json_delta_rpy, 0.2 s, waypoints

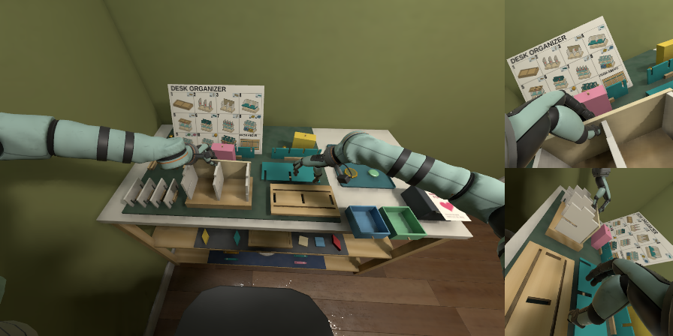R 509 -170 912, 0 0 -100, 50 87 0, 54, tips 12 6 104, 17 73 105, 3 73 105. L 549 158 935, 9 -38 -92, -99 -15 -4, 1, tips 13 -31 104, 18 -44 106, 2 -46 105. Base. Camera 133 3 1383, 66 3 -75, 4 -100 0

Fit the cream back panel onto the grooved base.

{"right": {"position": {"x": 0.2, "y": -0.1, "z": -0.1}, "thumb": {"thumb_x": 0.1, "thumb_y": 0.3, "thumb_z": 0.0}, "index": {"index_x": 0.1, "index_y": -0.6, "index_z": 0.3}, "middle": {"middle_x": 0.1, "middle_y": -0.4, "middle_z": 0.0}}, "left": {"position": {"x": 0.2, "y": -1.2, "z": -1.5}, "rotation": {"roll": -0.5, "pitch": 0.0, "yaw": 0.0}, "grip": 0.00, "thumb": {"thumb_x": 5.5, "thumb_y": -18.0, "thumb_z": -7.0}, "index": {"index_x": -1.5, "index_y": 11.8, "index_z": -5.1}, "middle": {"middle_x": 1.4, "middle_y": 6.9, "middle_z": -2.8}}, "base": {"forward": 0.2, "left": -0.1, "turn_left": 0.0}}
